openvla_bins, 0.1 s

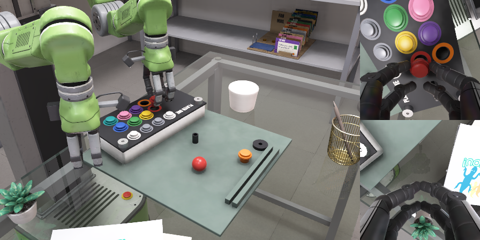R -182 79 685, -1 84 55, 24 53 -81, 0, tips 18 -4 147, 18 6 147, -18 6 146, -18 -5 146. L -56 -63 945, 2 84 55, -41 -49 77, 27, tips 18 21 146, 18 -22 147, -18 -13 144, -18 13 144. Base. Camera 551, -2 -84 -55

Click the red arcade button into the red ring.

128 128 128 128 128 128 0 128 128 128 128 128 128 128 128 128 128 128 128 128 127 126 128 129 129 23 128 128 128 128 128 128 128 128 128 128 128 128 128 128 128
